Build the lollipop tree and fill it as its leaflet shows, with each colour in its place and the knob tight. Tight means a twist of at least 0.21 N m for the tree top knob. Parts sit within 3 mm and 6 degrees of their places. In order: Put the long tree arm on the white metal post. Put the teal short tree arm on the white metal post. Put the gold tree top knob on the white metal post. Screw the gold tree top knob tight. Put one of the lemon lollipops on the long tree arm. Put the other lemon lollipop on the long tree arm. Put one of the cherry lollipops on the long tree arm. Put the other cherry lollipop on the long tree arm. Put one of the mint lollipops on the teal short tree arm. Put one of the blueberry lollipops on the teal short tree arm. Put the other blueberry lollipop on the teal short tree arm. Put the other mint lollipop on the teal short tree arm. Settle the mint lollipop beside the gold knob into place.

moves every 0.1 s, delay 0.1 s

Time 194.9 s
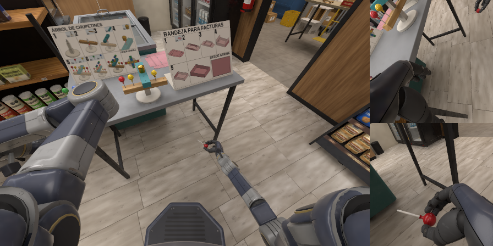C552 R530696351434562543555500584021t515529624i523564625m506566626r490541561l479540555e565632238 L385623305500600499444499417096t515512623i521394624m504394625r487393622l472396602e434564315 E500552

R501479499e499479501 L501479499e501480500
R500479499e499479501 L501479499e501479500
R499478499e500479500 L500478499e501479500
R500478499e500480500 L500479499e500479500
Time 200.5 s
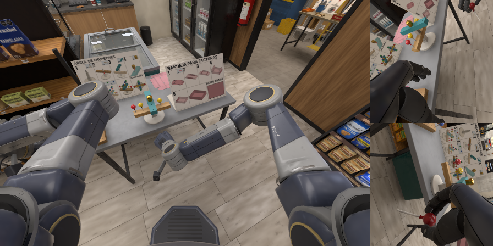C552 R474646326525587542419495558021t515529624i523564625m506566626r490541561l479540555e550567313 L385625305500600499444499417096t515512623i521394624m504394625r487393622l472396602e434564315 E500552

R482483489510487493500
R481482489512487495500
R481481488513487497500
R482481487513486497500e480487498
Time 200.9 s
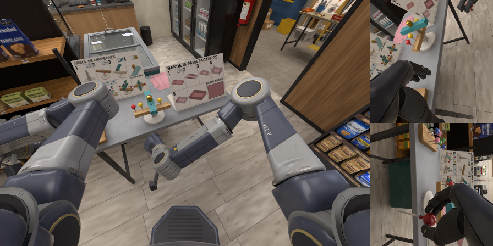C552 R465638322523576560409495540021t515529624i523564625m506566626r490541561l479540555e540562314 L385625305500600499444499417096t515512623i521394624m504394625r487393622l472396602e434564315 E500552

R482481487513486497500
R482482487513487497500
R482484488512488497500
R483485490510489497500
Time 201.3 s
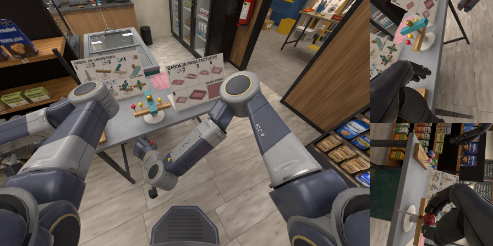C552 R456629318512562577402494520021t515529624i523564625m506566626r490541561l479540555e531557312 L385624305500600499444499417096t515512623i521394624m504394625r487393622l472396602e434564315 E500552

R487488492508492498500e487491496
R492491494506494499500
R496495496
R500498498501499500500
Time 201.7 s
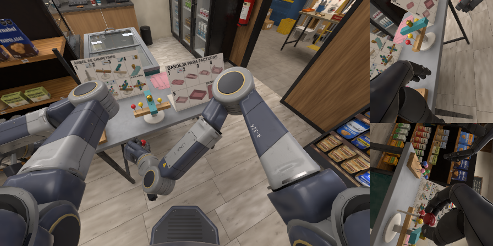C552 R450624316504553585400495508021t515529624i523564625m506566626r490541561l479540555e526553311 L385624305500600499444499417096t515512623i521394624m504394625r487393622l472396602e434564315 E500552

hold
hold
R501500499
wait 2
R502500498
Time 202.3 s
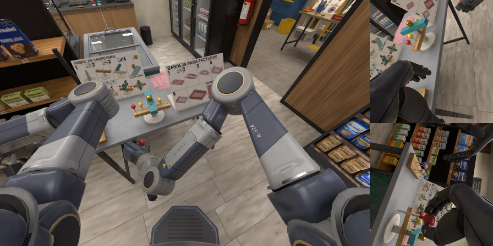C552 R450624315504553585400495507021t515529624i523564625m506566626r490541561l479540555e525553311 L385624305500600499444499417096t515512623i521394624m504394625r487393622l472396602e434564315 E500552

hold
hold
hold
B502502502
B508508506
